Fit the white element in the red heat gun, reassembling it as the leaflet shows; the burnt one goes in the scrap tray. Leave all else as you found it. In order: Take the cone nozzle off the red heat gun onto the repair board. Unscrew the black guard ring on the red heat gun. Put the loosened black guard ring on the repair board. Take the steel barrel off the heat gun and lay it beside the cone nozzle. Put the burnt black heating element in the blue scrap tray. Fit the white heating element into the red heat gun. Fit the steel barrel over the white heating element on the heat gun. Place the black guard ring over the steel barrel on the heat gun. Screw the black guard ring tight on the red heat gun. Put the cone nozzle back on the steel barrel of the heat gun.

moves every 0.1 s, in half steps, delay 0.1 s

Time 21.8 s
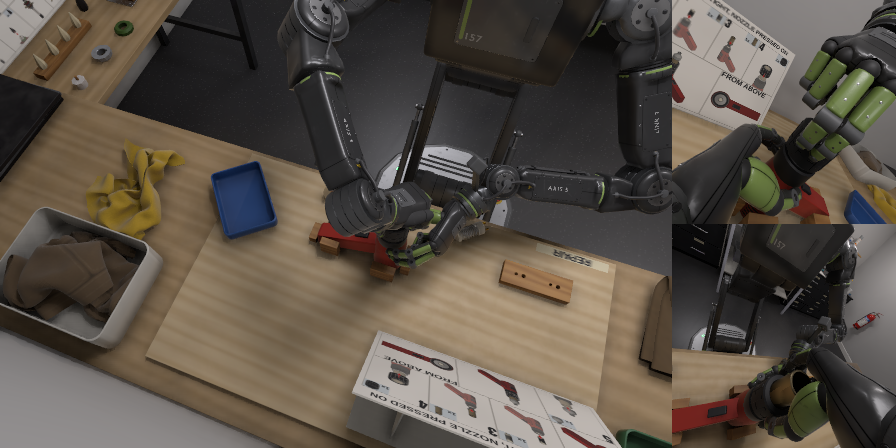C565 R520688338500600500582500557053t515510625i524578625m506578626r490540566l478539560e486628392 L520708339406534509510499600053t515484624i524417625m506416625r490457556l478458551e643702361

Ri500499500m500495500
Ri500501500m500494500
Rt500514499i499494499m500495498r500500499l501500499
Rt501527496i499487498m500489496r500500497l501500497
Rt502537492i498482496m500484493
Rt503535492r500500497
Rt503536491i498480495m499481493r500500497l500500498
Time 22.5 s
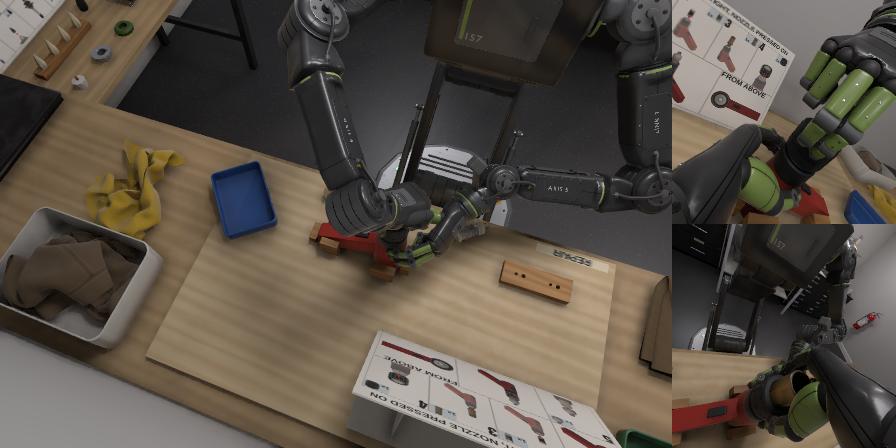C565 R520688338500600500582500557047t515512624i523576625m506573625r490540563l479539557e486628392 L520708339406534509510499600053t516484624i524417625m506416625r490457556l478458551e643702361

Rl500500498
Rm499482494r500500497l500500498
Rr500501497l501501498
hold
Rr500501498l500501498
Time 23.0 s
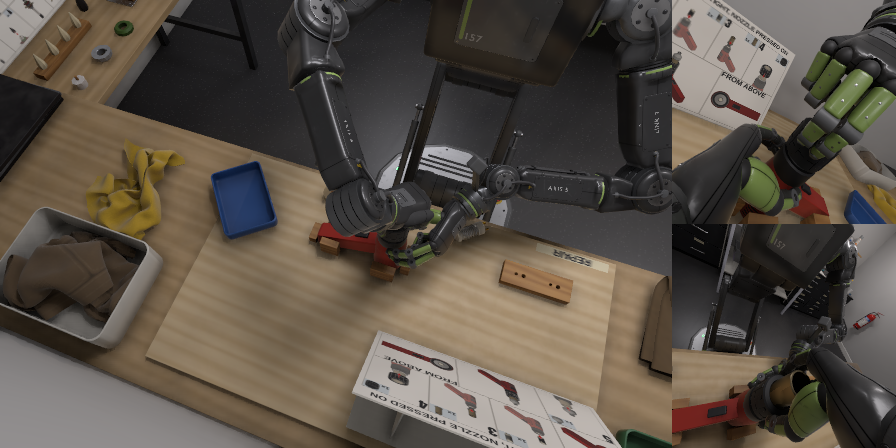C565 R520688338500600500582500557047t515512624i523575625m505573625r490541558l479541553e486628392 L520708339406534509510499600053t516484624i524417625m506416625r490457556l478458551e643702361

hold
R501498504
Rr499501499l500501498
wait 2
R499498504500474500500r500501499
R501498504500446500500
R501498504499420502500
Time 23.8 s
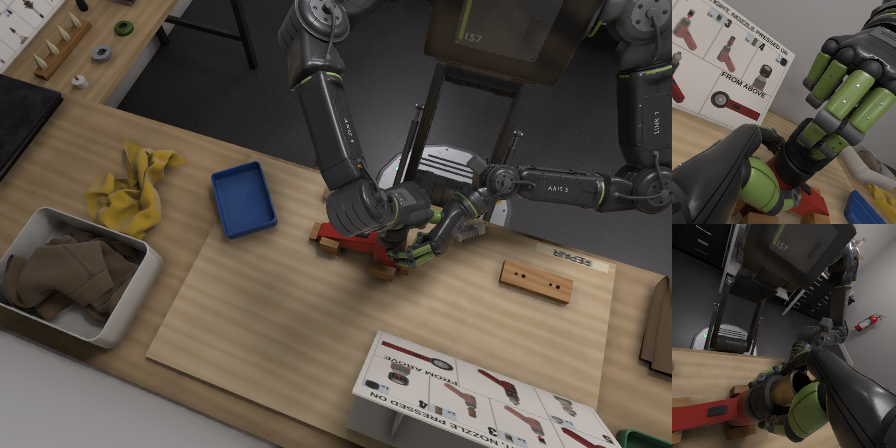C565 R520688338501600500574500567047t518512624i523576625m505572625r490542556l478542551e490630389 L520708339406534509510499600053t516484624i524418625m506416625r490457556l478458551e642702361

R500498506499404502500t497536491r500501500
R498498508502396501500
R498498506502396501500e559488485
R500500506499396502500
R500500506499394502500e516478501
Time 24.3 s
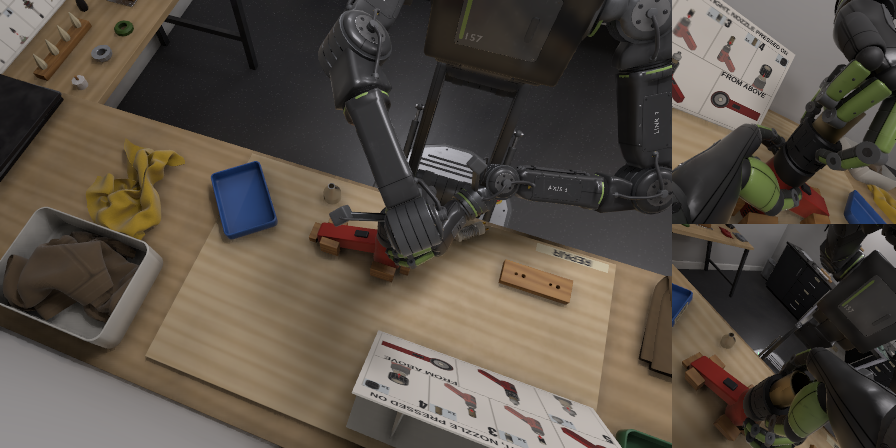C565 R520688340500600500494500600047t516512624i523575625m505572625r490543556l478542551e505628384 L520708339406534509510499600053t516484624i524418625m506416625r490457556l478458551e642702361

R501500504500394500500
R499500504500396500500
R499500504500396500500
R499500504499396498500
R501500502499396498500
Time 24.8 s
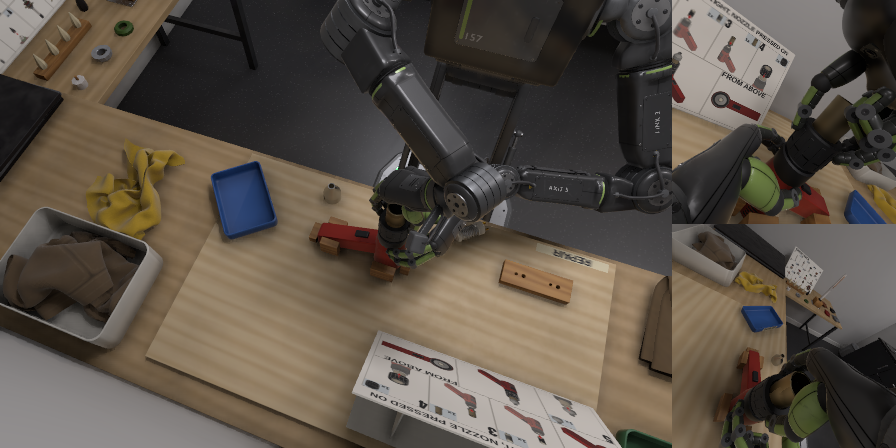C565 R519688340499600500420499559047t516512624i523576625m505572625r490543556l478542551e502622387 L520708339406534509510499600053t516484624i524418625m506416625r490457556l478458551e643702361

R501500502500396500500
R501500502500394500500e441484536
R501500502501394498500t499535491m501483494
R501502504501394498500
R501502504499396498500
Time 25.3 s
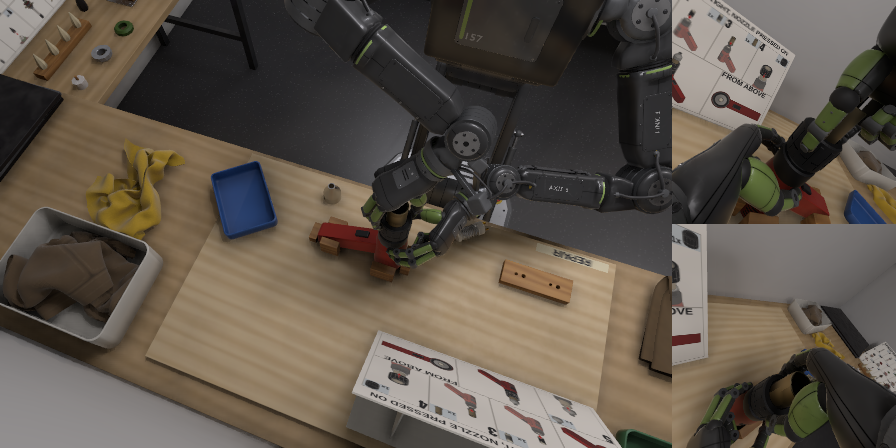C565 R518688340499600500409499458047t514512624i524576625m506573625r490543556l478542551e485615399 L520708339406534509510499600053t515485624i524418625m506416625r490457556l478458551e643702361

R503502505501394496500
R503502505501396496500e424514565
R503502505501412498500
R502502507501432498500t501527495i498485497m499486496
R502502507501460496500t500509499i499495499m500495499
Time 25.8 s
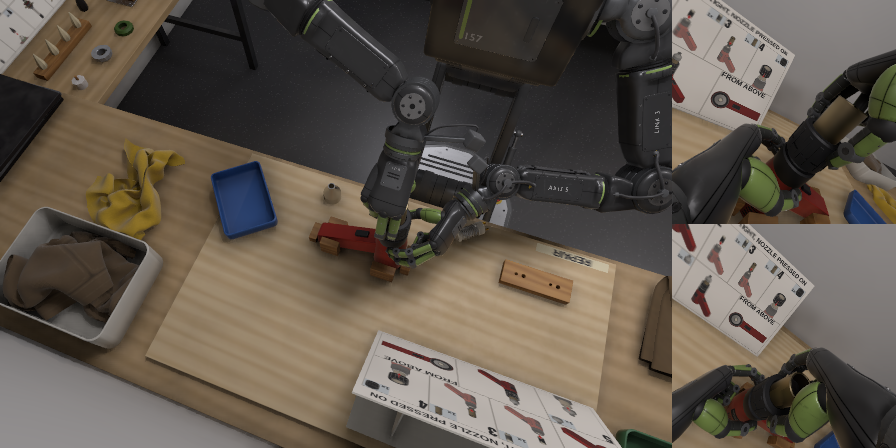C565 R518688339499600499468499405047t513513624i524576625m507573625r490543556l478542551e470617411 L520707339406534509510499600053t515485624i524418625m506416625r490457556l478458551e643702361

R502502507t500499500i500501500m500501500
Rt499497500i500503500m500503500
R504502507501500498500t499495500i500504500m500504500
Rt500490500i500511500m500514500r500499502l500498504
R503500505t501494500i499511500m500514499r500498506l500499503
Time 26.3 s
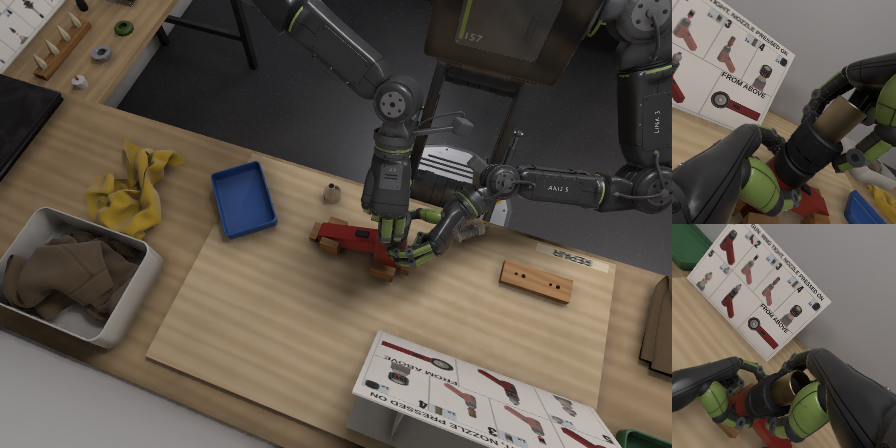C565 R518688339499600499486499401054t514510624i524581625m506578626r490543556l478542551e467619414 L520708339406534509510499600053t515485624i524418625m506416625r490457556l478458551e643702361

Rt501498500r500499504l501498506
R501498502501504498500t501502500i499500500m500501500l500499503
R501498502501526498500i500497500m500497500r500500502l500500502
R501500502500552500500l500500502
R503498503500576500500r500500502
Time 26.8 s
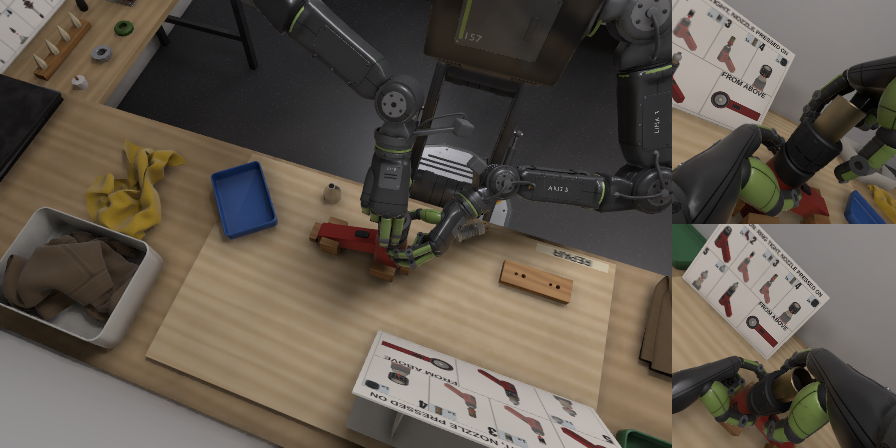C565 R518689340501600500478500403069t515505624i523589625m506589625r490541561l478539556e467618413 L520708339406534509510499600053t516485624i524418625m506416625r490457556l478458551e643702361

R505496504500594500500r500500502e571478440
R505496504499602502500r500500502l501500502
R505496504501604502500r500500502
R505498504502604501500
R505498504500604500500r500499501
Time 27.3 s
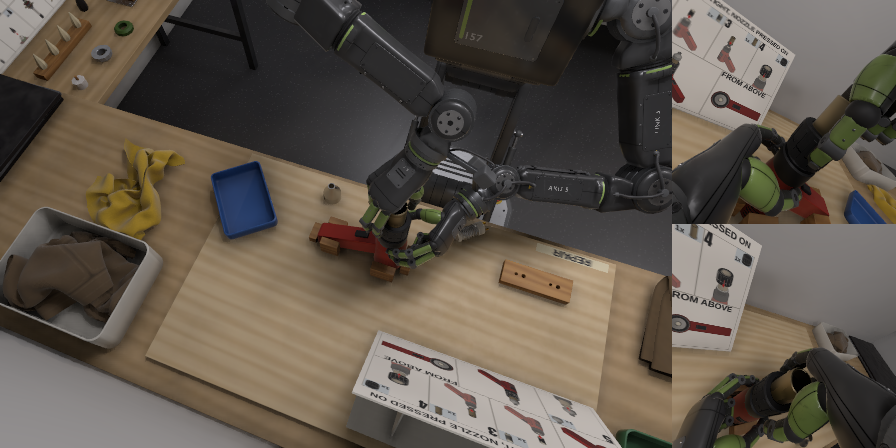C565 R519688340500600499408500461067t515506624i524588625m506588625r490541565l479539559e488616396 L520708339406534509510499600053t516485624i524418625m506416625r490457556l478458551e642702361

R503498503500604500500r500499501
R503498503502602501500e558528461
R502498501500602500500
R502500501500602500500
R499500502500604500500
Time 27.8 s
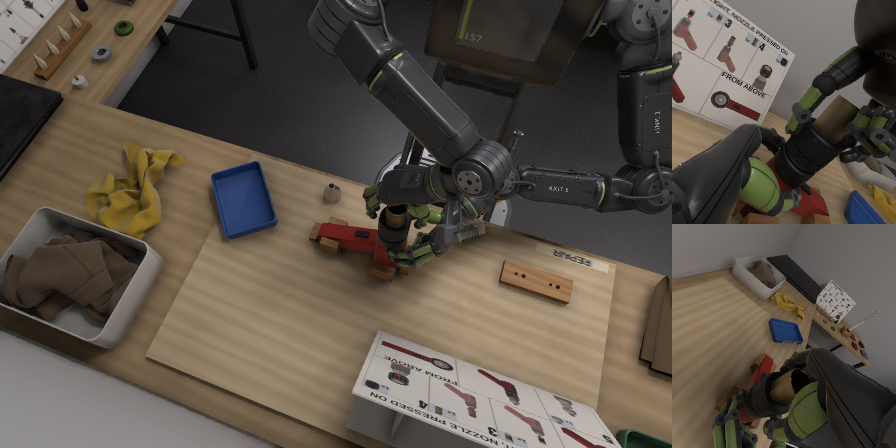C565 R520688340500600500415500553067t515506624i524588625m506588625r490540566l479539560e501624387 L520708339406534509510499600053t516485624i524418625m506416625r490457556l478458551e642702361

R499500502500604500500e526528483
R499498502500602500500e522514490
R502496501500602500500
R502496501498600499500
R498498499498602499500 Lt500479496i498510499m501510498
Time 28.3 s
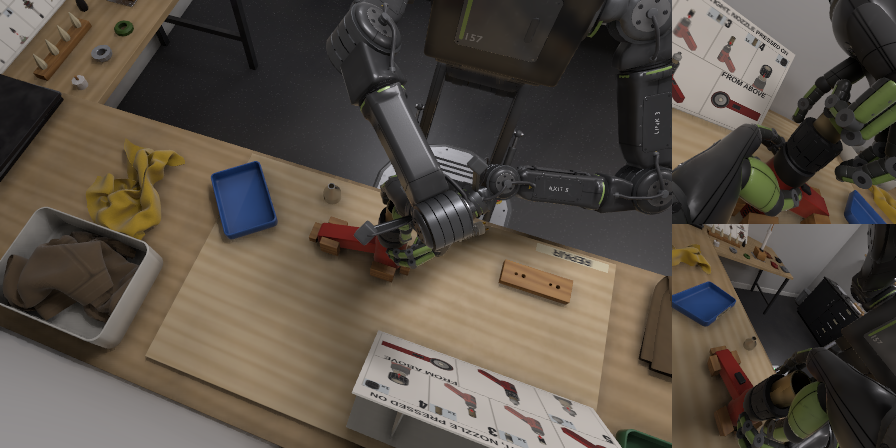C565 R520688340500600501487499599067t515506624i524588625m506588625r490540566l479539560e505629384 L520708339406534509510499600053t516485624i524418625m506416625r490457556l478458551e642702361

R496498499500602500500e450504518
R496498501500600500500t500505500i500495500m500495500
R497498503498586499500
R497498503499566498500t500505500i500495500m500495500
R499498502499536498500t500505500i500495500m500495500
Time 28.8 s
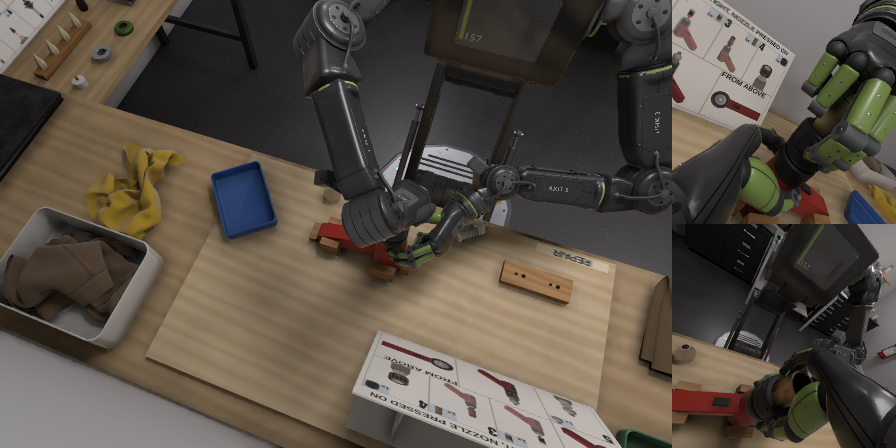C565 R519688339499600501574500567059t515509624i524583625m506584625r490540566l479539560e488628391 L520708339406534509510499600053t515484624i523418625m507416625r490457556l478458551e643702361

R501498502500512500500t500499500i500495500m500495500
Ri500495500m500495500
Ri500495500m500495500
R501498502498500499500i500495500m500495500
R499498502t500502500i500499500m501500500
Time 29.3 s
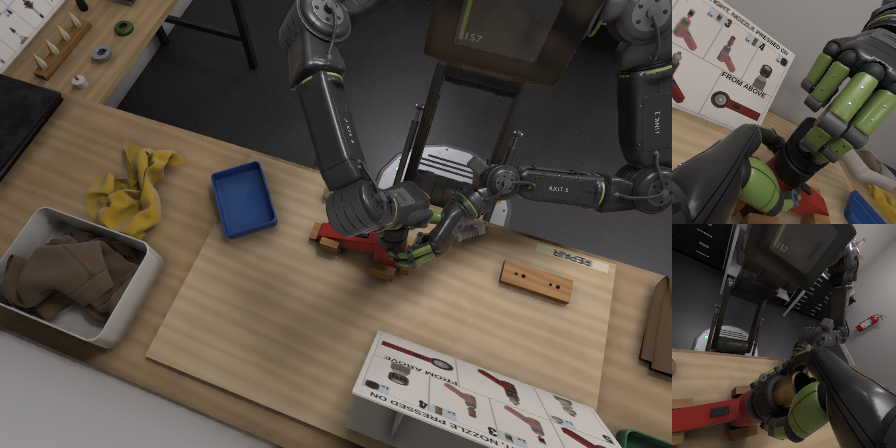C565 R520688339500600501581500559054t515509624i524577625m506577625r490540566l479539560e486628392 L520708339406534509510499600053t515484624i523418625m507416625r490457556l478458551e643702361

Rt501515499i499494499m500495499r500500499l500500499
Rt502528496i499488498m500489497r500500497l500500497
Rt503535492i498482496m499483494
Rr500500497
R501498502500486500500t502535491i498480495m499481494r500500497l501501498
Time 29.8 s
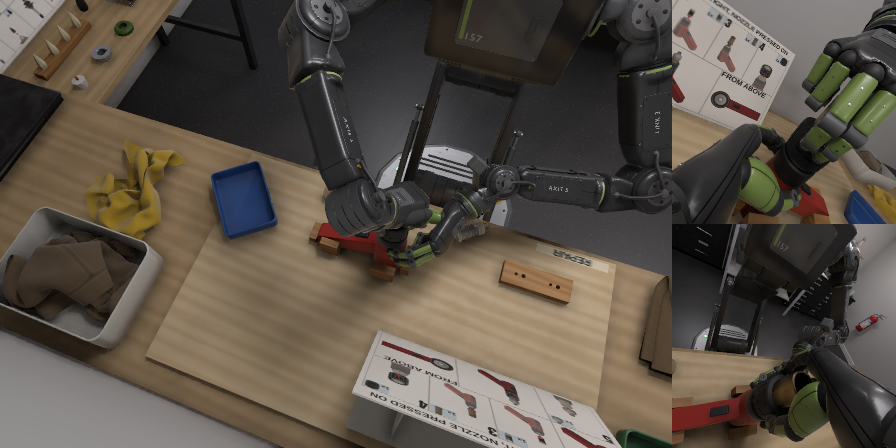C565 R519689339500600500581500559049t515513624i524577625m507576625r490540563l479539557e486628392 L520708339406534509510499600053t515484624i523418625m507416625r490457556l478458551e643702361

R503498503500462500500t502535492i498480496l501501498
R503498503500434500500r500500497l501501498
R503500503500412500500r500500497l500500498
R503500503500400500500e576506469
R503500505500398500500r500501497l500500498
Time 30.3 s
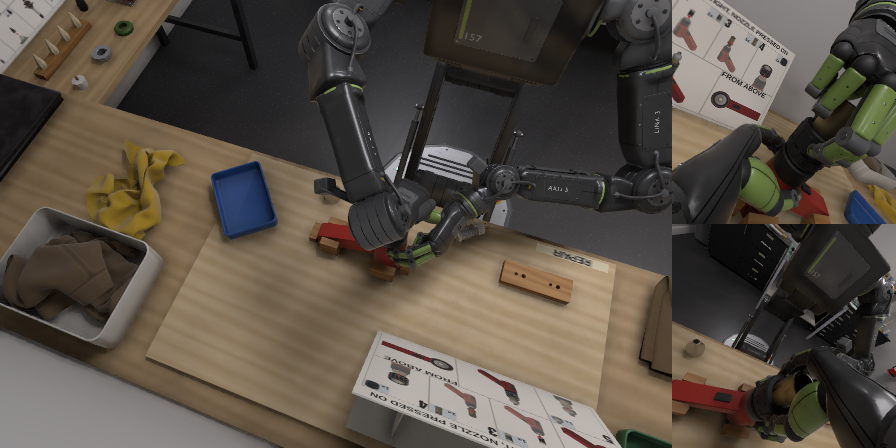C565 R519689339500600500539500592049t516512624i524576625m506576625r490540559l479540554e500630385 L520708339406534509510499600053t515484624i523418625m507416625r490457556l478458551e643702361

R503498505500396500500
R502498507500394500500
R502498507499394502500t500536491r499501499l500501499e503480505
R502498507499394502500
R500498506500396500500
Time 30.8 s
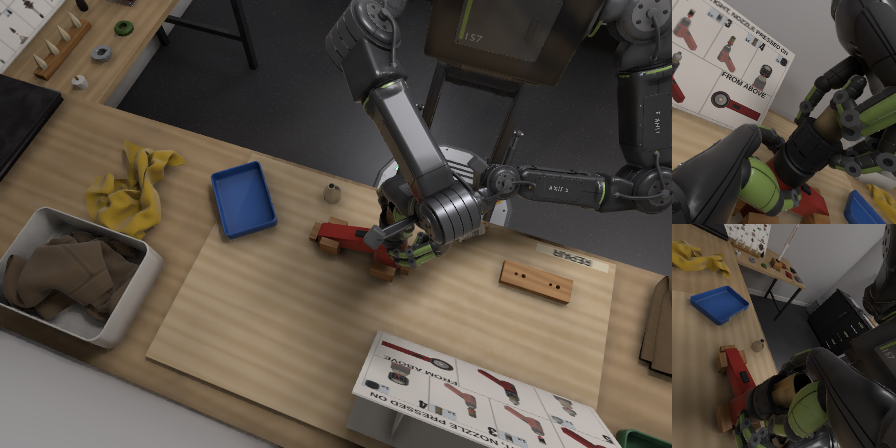C565 R519688340499600499447500585049t516512624i524576625m506575625r490541557l478541552e504624385 L520707339406534509510499600053t515484624i523418625m507416625r490457556l478458551e643702361

R500498506502396501500m500483495r500502499
R500498506502394501500
R498498506500394500500
R498498506501396498500 Lt502479496i500510499m499510499
R498496506501394498500t499535491l500500499
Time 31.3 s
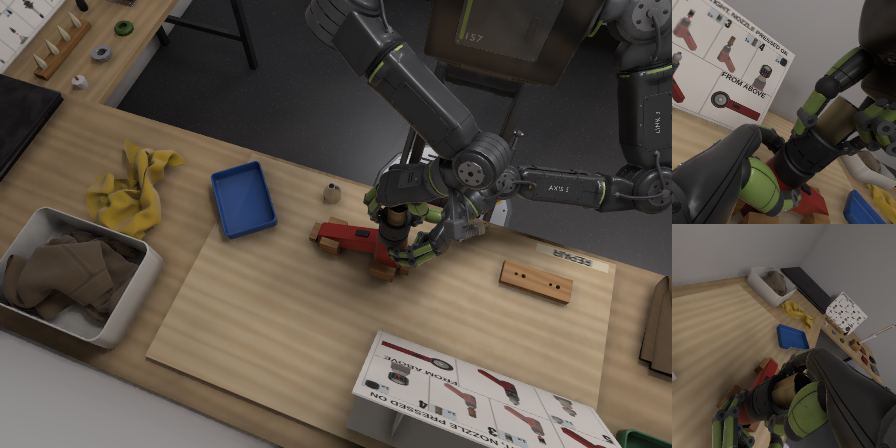C565 R519688340500600499400500504049t516512624i524576625m506576625r490543556l478541551e494616393 L520707339406534510510499599053t515485624i524418625m507416625r490457556l478458551e643702361

R499496504500396500500
R499498504500396500500
R497498503500394500500
R496498505501396498500
R496496505501406498500
